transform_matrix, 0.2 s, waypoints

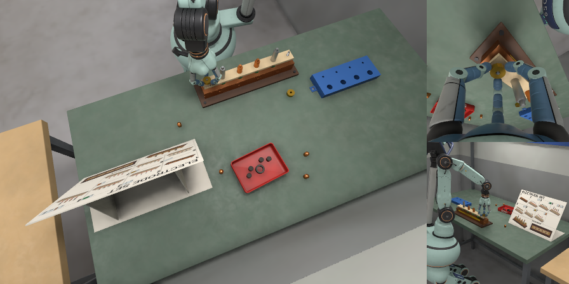R 263 -43 94, -2 10 -99, -43 90 10, 29, tips 0 -22 147, 20 11 146, -20 11 147. Base. Camera 716 -91 760, -30 4 -95, 19 98 -2
matrix: -0.900 -0.435 -0.018 0.263 -0.434 0.895 0.101 -0.043 -0.028 0.099 -0.995 0.094; gripper: 0.029; thumb: 0.000 -0.022 0.147; index: 0.020 0.011 0.146; middle: -0.020 0.011 0.147
base: 0.000 0.000 0.000

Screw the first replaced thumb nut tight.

matrix: -0.859 -0.512 -0.015 0.263 -0.511 0.854 0.102 -0.043 -0.040 0.095 -0.995 0.091; gripper: 0.022; thumb: 0.000 -0.021 0.147; index: 0.016 0.009 0.146; middle: -0.015 0.008 0.147
